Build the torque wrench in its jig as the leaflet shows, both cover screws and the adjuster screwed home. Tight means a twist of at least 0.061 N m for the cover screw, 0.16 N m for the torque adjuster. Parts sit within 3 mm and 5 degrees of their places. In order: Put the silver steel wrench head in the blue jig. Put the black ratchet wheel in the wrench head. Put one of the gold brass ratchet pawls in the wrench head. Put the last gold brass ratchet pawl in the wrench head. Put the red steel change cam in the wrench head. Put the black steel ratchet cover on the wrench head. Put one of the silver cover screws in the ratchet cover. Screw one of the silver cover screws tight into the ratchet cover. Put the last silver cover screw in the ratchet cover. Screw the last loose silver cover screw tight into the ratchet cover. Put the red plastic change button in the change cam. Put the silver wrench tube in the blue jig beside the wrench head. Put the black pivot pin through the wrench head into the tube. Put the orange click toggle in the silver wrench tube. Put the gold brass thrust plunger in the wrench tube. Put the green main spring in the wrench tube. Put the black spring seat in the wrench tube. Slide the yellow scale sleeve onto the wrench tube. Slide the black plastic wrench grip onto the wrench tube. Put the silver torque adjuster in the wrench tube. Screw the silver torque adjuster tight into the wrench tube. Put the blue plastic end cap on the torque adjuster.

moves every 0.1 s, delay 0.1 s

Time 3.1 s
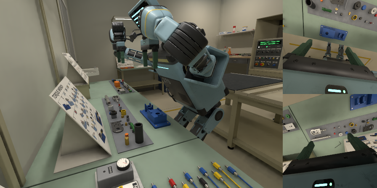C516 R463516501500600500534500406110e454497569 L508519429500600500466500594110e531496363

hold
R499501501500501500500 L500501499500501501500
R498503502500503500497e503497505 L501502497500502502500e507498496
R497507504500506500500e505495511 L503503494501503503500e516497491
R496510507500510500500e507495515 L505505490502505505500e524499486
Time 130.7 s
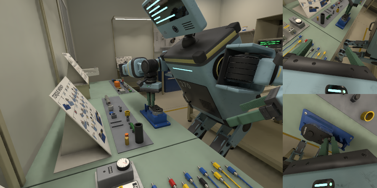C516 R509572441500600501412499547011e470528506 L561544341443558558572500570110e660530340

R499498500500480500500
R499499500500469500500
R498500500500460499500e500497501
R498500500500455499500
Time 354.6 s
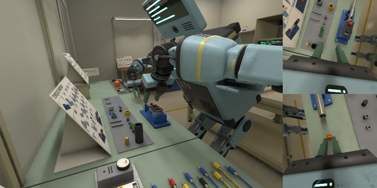C516 R487580504520580443405502470016e527514590 L505549395478585548592501540040e570511314

R504499490484500496500 L487503541497504498500
R503499492485500496500 L489503539498502498500
R501498496491500498500 L493501524e476504516
R501499498 Le490516504
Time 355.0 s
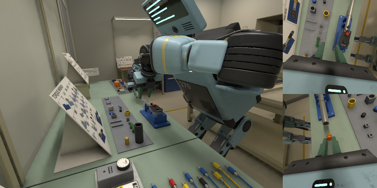C516 R489579501525563426405502469016e527515590 L499550413484588544594500535033e550506324

L500500499500500501500e496521500
Le496522500
R500500500 L500500503500500500497e494522502
R501500497494499498500 L496502516e484518512
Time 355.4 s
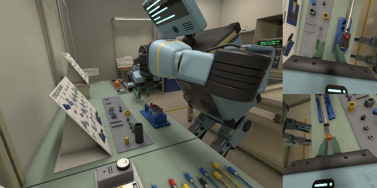C516 R489579500526561425405501469016e527515590 L498550415483589543594501535033e546514326

R503498493487499496500 L492504531
R503498492484499496500 L491504541
R502499492484499496500 L493504543
R502498492484499496500 L495505542
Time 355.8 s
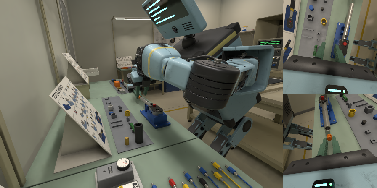C516 R490578498529547417405501467016e525517589 L495552427484589543594500535030e536519334

R502498492485500496500 L496507541
R503499493488500497500 L497508542
R503501493492499498500 L497508542e481498535
R502502494496499499500 L497508542e483497536
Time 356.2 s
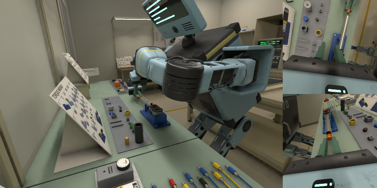C516 R491578494532526409406500467016e522522588 L492555445484589543594500535030e524519349

R502502496 L498508543
R502501497 L499508543
L499507541
L498509540
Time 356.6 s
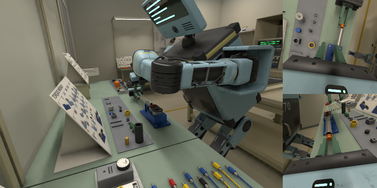C516 R492579492533522408406500466016e520524588 L490558464484589543594500535030e517519366

L497511541
L497513537e496503534
L498514530
L498511520
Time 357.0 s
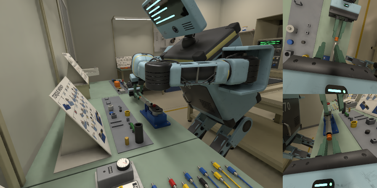C516 R492578492533523408406500466016e520524588 L489563482484589543594500535030e513520383

L499507512
L499503505
L500501501
hold
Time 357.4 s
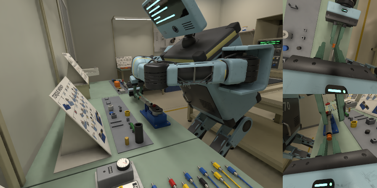C516 R492579492533523408406500466016e520524588 L488567488484589543594500535030e512522389

L500500500
hold
R500501499
R501501498 L500501501
R501500498 L500502501
R501500497 L501503501
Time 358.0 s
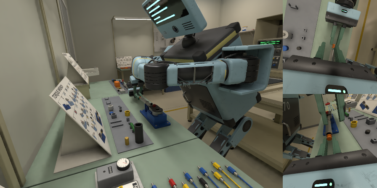C516 R493579492533523408406500466016e520524588 L488567488484589543594500535030e512522389

R501500496 L501504502
R501499496 L500505502
R501499496 L500505502
R502500496 L500504502
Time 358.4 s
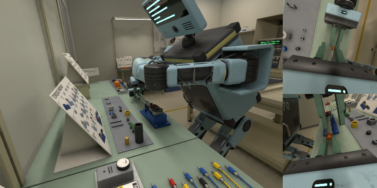C516 R493579490533523408406500466016e520524587 L488569489484589543594500535030e512523390

R502500496 L500503502
R501500496 L500503501
R501500496 L500503501
L500502501
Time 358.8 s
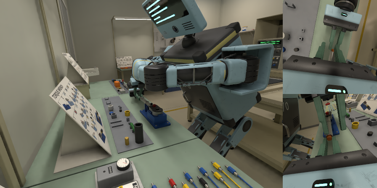C516 R494579488533523408406500466016e519525587 L488570490484589543594500535030e512524390

R500500499
hold
hold
L500501500
L499503500
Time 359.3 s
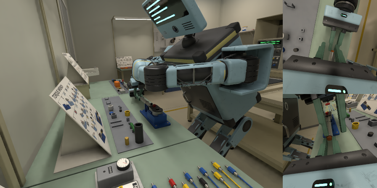C516 R494579488533523408406500466016e519525587 L488571490484589543594500535030e512524391

L499506500
L500507500
L500507500
L500507499
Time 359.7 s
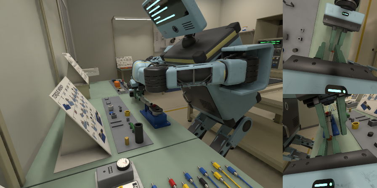C516 R494579488533523408406500466016e519525587 L488573490484589543594500535030e512526391

L500506499
L500504499
hold
L500500498
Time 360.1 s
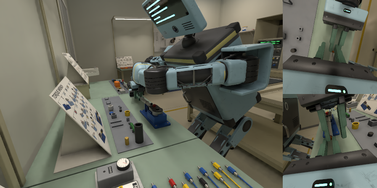C516 R494579488533523408406500466016e519525587 L488575490484589543594500535030e513527390

L501499497
L501500497
L501500498
L501501498
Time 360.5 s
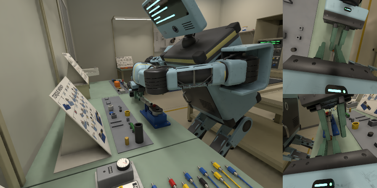C516 R494579488533523408406500466016e519525587 L488575489484588544594500535030e513527390

hold
L501501498
hold
hold
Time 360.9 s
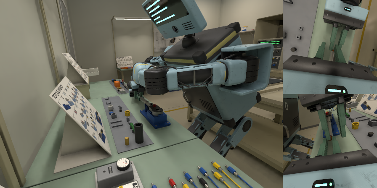C516 R494579488533523408406500466016e519525587 L488575489483588544594500535030e513527389

R500500500500500500496
R500500500500500500509
hold
hold
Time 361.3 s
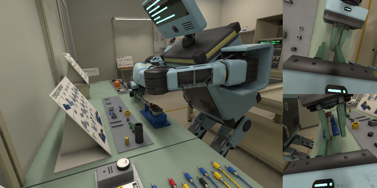C516 R494579488533522408406500466016e519525587 L488575489483588544594500535030e513527389

hold
hold
L501501498
hold
L501501498
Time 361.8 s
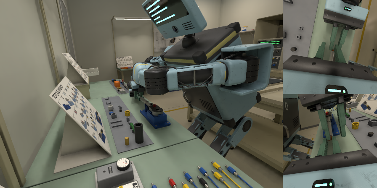C516 R494579488533522408406500466017e519525587 L488575489483588544594500535030e513527389

L501501497
hold
hold
R500500499500500500515
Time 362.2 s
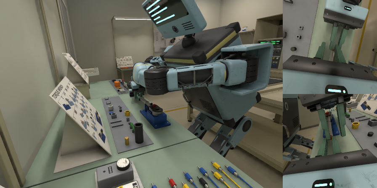C516 R494579488533522408406500466016e519525587 L488575489483588544594500535030e513527389

R500500499500500500506
hold
hold
R501500500
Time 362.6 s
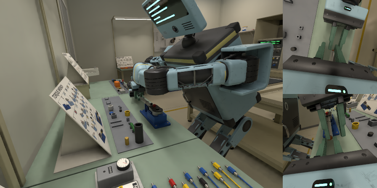C516 R494579488533522408406500466022e519525587 L488575489483588544594500535030e513527388

R500500501
R499500503
R499500505
R498500505
R499500503
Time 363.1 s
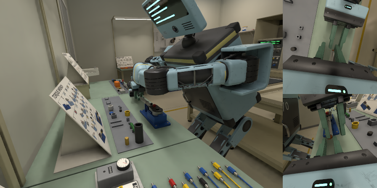C516 R494579489533522408406500466022e519525587 L488575489483588544594500535030e513527388

R500499501
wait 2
L501500498
L500500499
hold
L500500500
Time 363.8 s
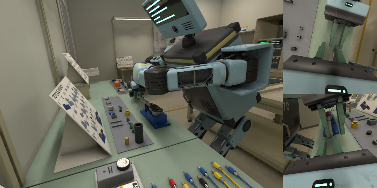C516 R493579490533522408406500466022e520524587 L488575489483588544594500535030e513527389

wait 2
L500499500
L500499501
hold
L500500502
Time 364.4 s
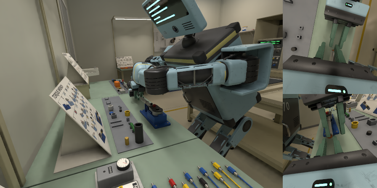C516 R493579490533522408406500466022e520524587 L488575489484589543594500535030e513527389

hold
hold
hold
R499500501 L499498500
R498500503 L499495501
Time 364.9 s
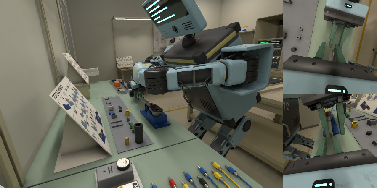C516 R493579490533522408406500466022e520524587 L488575489484589543594500535030e513527390

R498499504 L500491502e499491501
R499498505500500500505 L500487501
R499497505 L501483500
R498496505500500500497 L500481500
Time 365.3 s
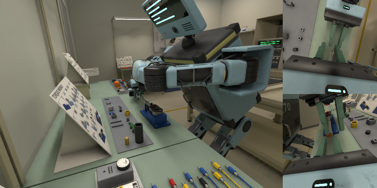C516 R493578492533522408406500466027e520524588 L488571490484589543594500535030e512524390

R498498504 L500489500
L500496500
L500500500
hold
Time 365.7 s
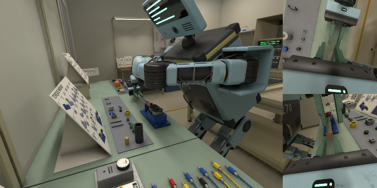C516 R492577493533522408406500466024e521523588 L488566490484589543594500535030e512522390

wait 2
L500497497
L500493492
L501487483
L502483475
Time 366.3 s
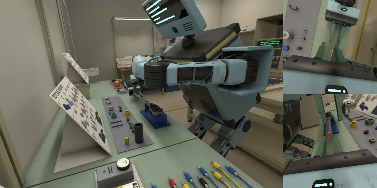C516 R492577493533522408406500466024e521523588 L488565488484589543594500535030e512521389

R499497500 L503484467
R498494500 L504488462e505493463
R496487501 L505491459e508495459
R493481502 L505494459e510498459
